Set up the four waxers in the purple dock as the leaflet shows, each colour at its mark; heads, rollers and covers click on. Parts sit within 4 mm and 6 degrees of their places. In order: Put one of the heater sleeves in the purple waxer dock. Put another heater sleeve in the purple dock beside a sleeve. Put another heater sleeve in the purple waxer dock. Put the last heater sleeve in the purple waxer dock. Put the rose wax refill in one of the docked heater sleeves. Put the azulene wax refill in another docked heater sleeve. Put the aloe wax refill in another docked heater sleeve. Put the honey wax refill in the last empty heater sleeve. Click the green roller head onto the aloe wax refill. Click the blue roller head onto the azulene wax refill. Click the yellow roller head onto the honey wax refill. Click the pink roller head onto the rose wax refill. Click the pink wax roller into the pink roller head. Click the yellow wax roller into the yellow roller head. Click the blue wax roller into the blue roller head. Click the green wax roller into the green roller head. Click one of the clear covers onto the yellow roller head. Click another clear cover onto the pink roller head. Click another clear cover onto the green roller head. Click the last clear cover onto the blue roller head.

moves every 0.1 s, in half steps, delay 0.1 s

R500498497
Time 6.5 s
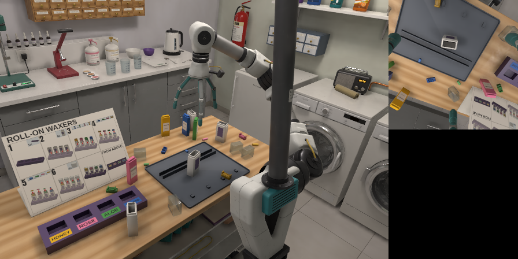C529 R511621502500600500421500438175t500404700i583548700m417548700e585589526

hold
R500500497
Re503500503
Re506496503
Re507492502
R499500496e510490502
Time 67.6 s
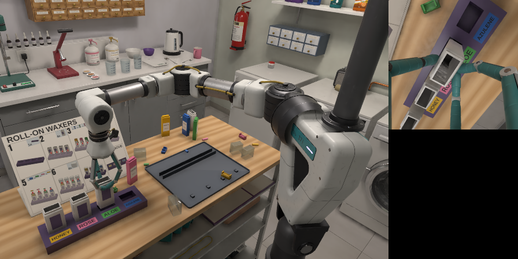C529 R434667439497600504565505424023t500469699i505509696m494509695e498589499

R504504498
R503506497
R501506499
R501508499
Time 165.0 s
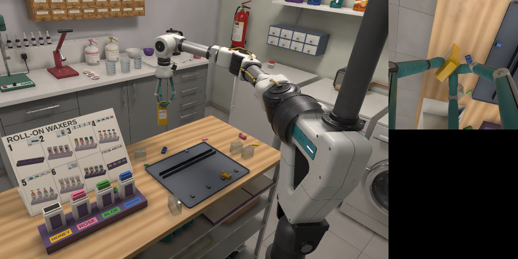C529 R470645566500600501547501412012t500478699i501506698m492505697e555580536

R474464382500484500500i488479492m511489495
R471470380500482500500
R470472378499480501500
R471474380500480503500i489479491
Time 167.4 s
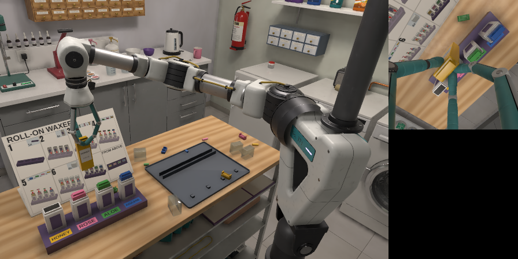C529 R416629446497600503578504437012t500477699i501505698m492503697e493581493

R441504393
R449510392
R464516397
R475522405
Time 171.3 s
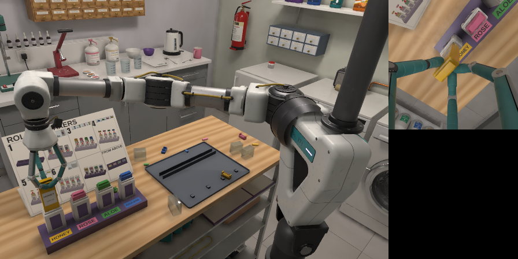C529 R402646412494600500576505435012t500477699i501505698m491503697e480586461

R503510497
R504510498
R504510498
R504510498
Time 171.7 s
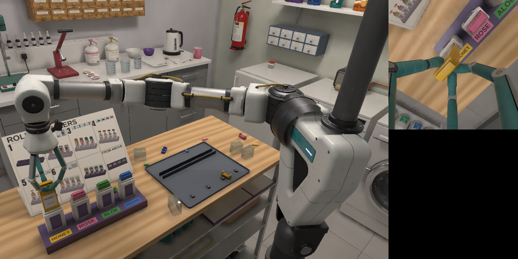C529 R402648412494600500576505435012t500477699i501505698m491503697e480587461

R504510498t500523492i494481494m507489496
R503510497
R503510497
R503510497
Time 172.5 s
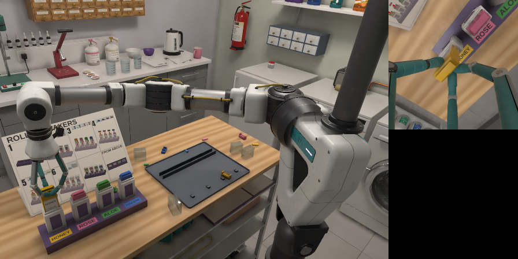C529 R402653412494600500576505435012t500477699i501505698m491503697e480590462

R504510498
R503510500
R503510500
R501510499
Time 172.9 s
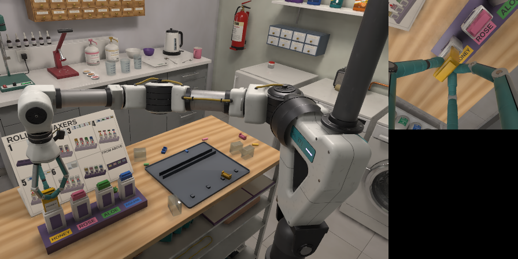C529 R402656412494600500576505435012t500477699i501505698m491503697e480591462

R503510497
R503510497
R504512498
R504512498
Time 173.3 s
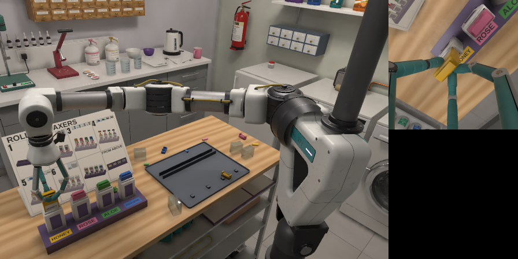C529 R402658412494600500576505435012t500477699i501505698m491503697e480592462

R504510498
R503510497
R503510497
R503510497
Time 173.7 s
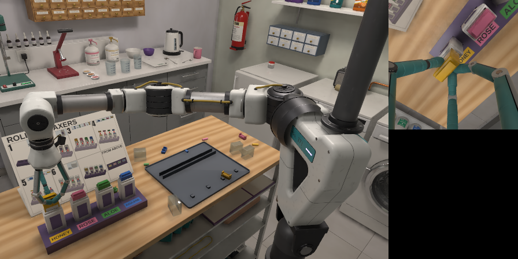C529 R402661412494600500576505435012t500477699i501505698m491503697e480593462

R504510498
R504510498
R503510500
R501510499
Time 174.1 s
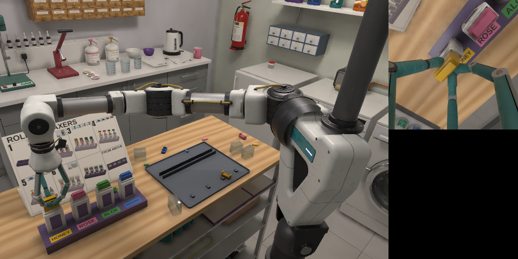C529 R402663412494600500576505435012t500477699i501505698m491503697e481594462

R503510497
R504510498
R504510498
R503510500
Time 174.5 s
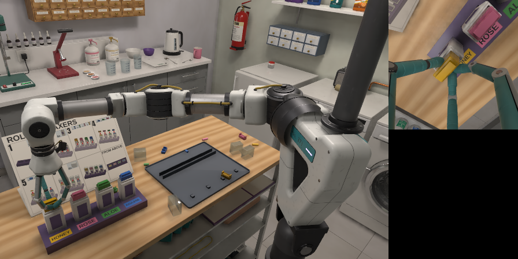C529 R402666412494600500576505435012t500477699i501505698m491503697e481596461

R501510499
R501510499
R504496498
hold
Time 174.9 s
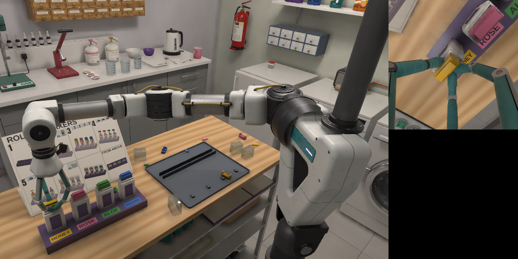C529 R402668412494600500576505435012t500477699i501505698m491503697e481596461

hold
hold
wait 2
Rt500522493i493485494m508490496
Rt500511497i497492498m503495498
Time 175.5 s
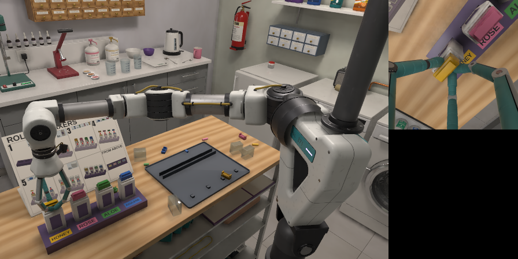C529 R402668412494600500576505435012t500477699i501505698m491503697e481596462

Rt500499500i500499500m500499500
Ri501500500m499500500
R501498499t500499500i502501500m498501500
Rt500499500i503501500m498501500
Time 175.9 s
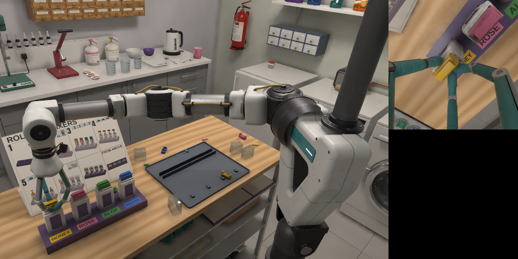C529 R402668412494600500576505435015t500474699i501505699m490504697e481596462

Rt500498500i504501500m497502500
Rt500491500i516506501m488507501
Rt500489500i527511501m486509502
Rt500493500i530512500
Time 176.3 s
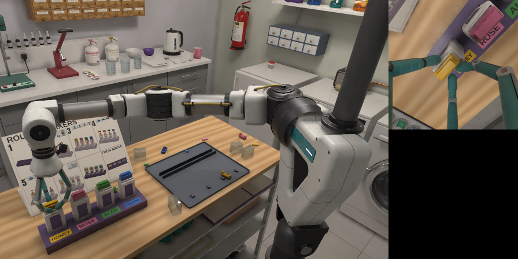C529 R402668412494600500576505435030t500468699i510509698m482509698e481596461

R504498498t500499500i524510500m495504501
Rt500503500i506503500m498502500
Rt500504500i494498501
Rt500505500i491496501m499501500
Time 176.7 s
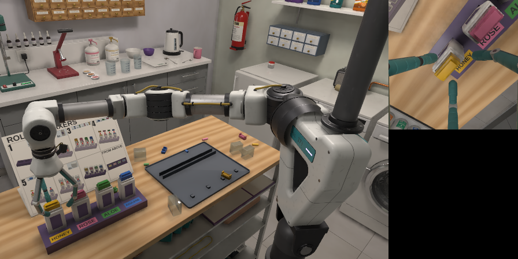C529 R402668412494600500576505435056t500466699i535519699m474514699e481596461

hold
Ri497498500
hold
R504484498
R504464498500498500500
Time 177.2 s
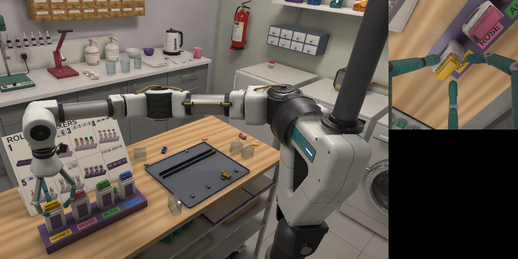C529 R402668412494600500576505435048t500470699i527515699m474515699e481596461

R504444504501492499500t500503499i496498499m503498499
R506436511501486496500t500509498i489494497m511494497
R508442521501476493500t500503499i496498499m504498499
R511454529501468493500t500497501i503502501m497502501
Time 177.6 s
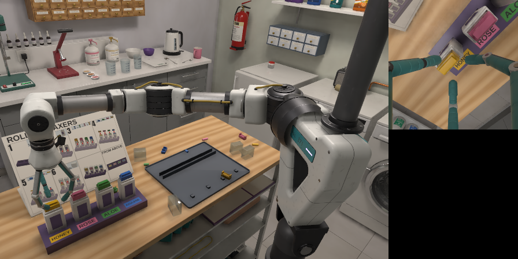C529 R402660413495600501579504438039t500474698i522513698m478513698e480593462

R515470535501462493500
R518480537501458496500
R519490536500458497500
R522496536501458499500
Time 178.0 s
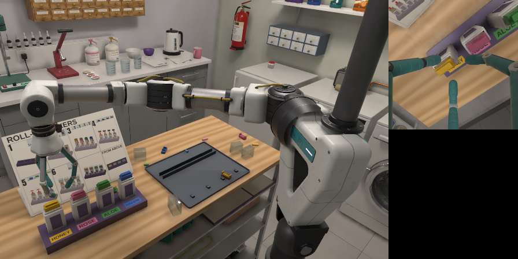C529 R404654419499600500590501457045t500471699i525514699m475514699e481589466

R520498537501458499500
R520500537500458500500
R520500537500460500500
R522500539500460500500
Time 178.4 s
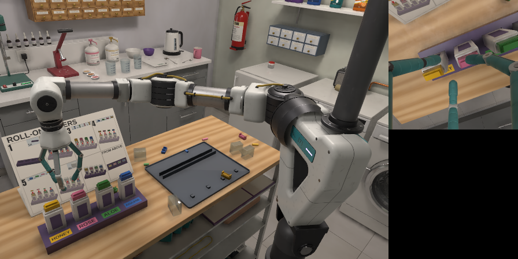C529 R407654426500600500598500483045t500471699i525514699m475514699e483590473

R522498539500458500500
R522498539500458500500
R520498537500458500500
R520498537500458500500
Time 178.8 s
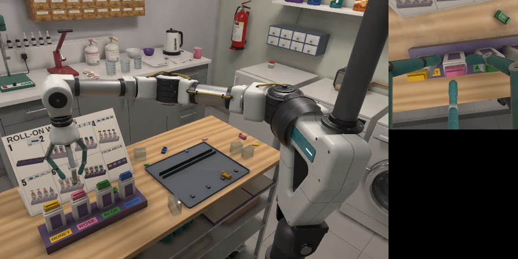C529 R410654433499600500600501509045t500471699i525514699m475514699e487590481

R520500537500458500500
R522500539501460499500
R522500536501460499500
R522498536500460500500
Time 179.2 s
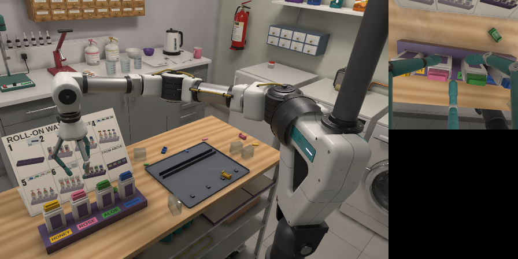C529 R414654440499600500594501534045t500471699i525514699m475514699e490591488

R522500536500458500500
R523498537500458500500
R523498537500458500500
R520498537500458500500
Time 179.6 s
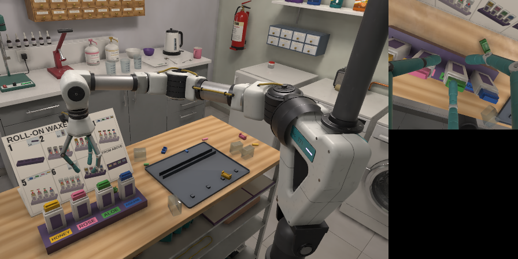C529 R417655447499600500582501558045t500471699i525514699m475514699e494591494

R520500537501460499500
R520500537501460499500
R522498536501458499500
R522498539500458500500
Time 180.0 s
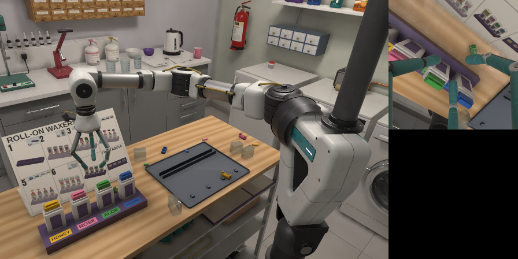C529 R421655454499600500564500577045t500471699i525514699m475514699e498591500

R522498536500458500500
R520498537500460500500
R519500536500460500500
R520506534501458499500
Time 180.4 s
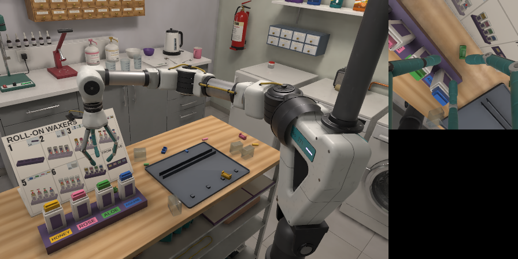C529 R424655461499600500542500591045t500471699i525514699m475514699e502591505

R520520532501458499500
R517540526500458500500
R514562521500460500500
R511576515500464500500
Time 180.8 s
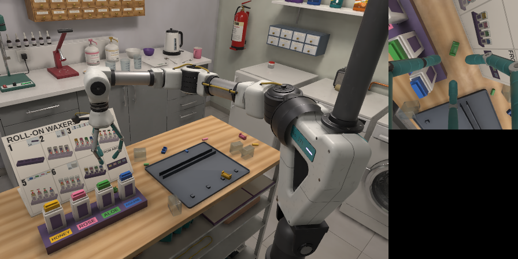C529 R427659467500600500517500599045t500471699i525514699m475514699e506592509

R509586511500472500500
R506588505500484500500
R506582503
R504568498
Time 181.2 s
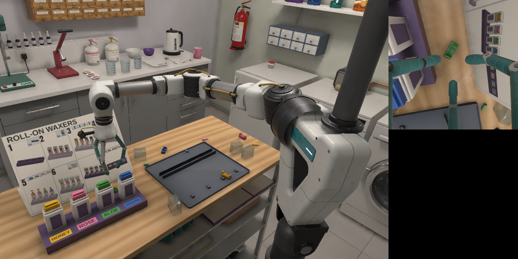C529 R429674469500600500498500600045t500471699i525514699m475514699e508597510

R503550497
R501534499
R500520497
R501510499
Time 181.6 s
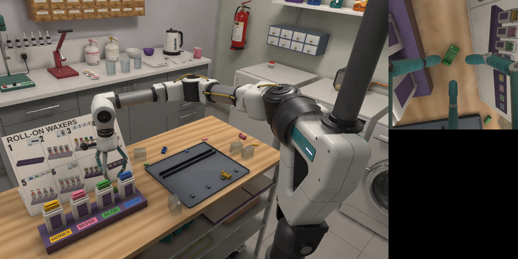C529 R429685469500600500498500600045t500471699i525514699m475514699e508601509

hold
hold
hold
R503498497
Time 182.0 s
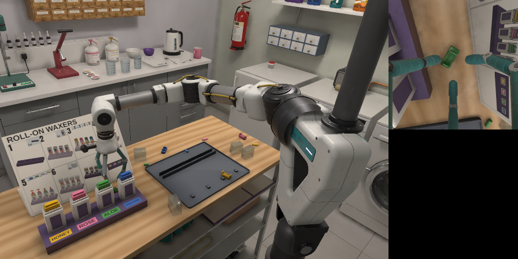C529 R429687469500600500498500600045t500471699i525514699m475514699e508601509

R503502497
R503506497
R503508497
R503508497500498500500
R503510497
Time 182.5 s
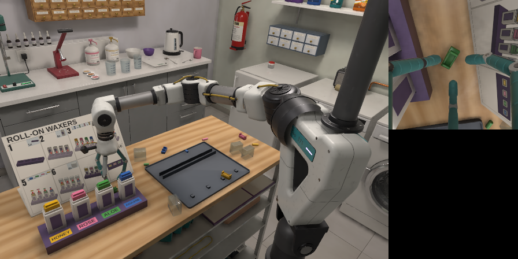C529 R429688469500600500498500600045t500471699i525514699m475514699e508602509

R503510497
R503510497
R503510497
R503510497
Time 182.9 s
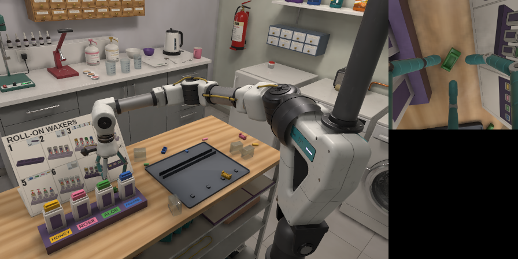C529 R429690469500600500497500600045t500471699i525514699m475514699e508603509

R503510497
R503510497
R503510497
R503510500
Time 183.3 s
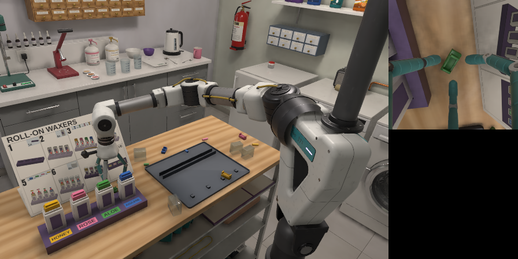C529 R429693469500600500497500600045t500471699i525514699m475514699e508604508

R503510500
R503510500
R503510497
R503510497
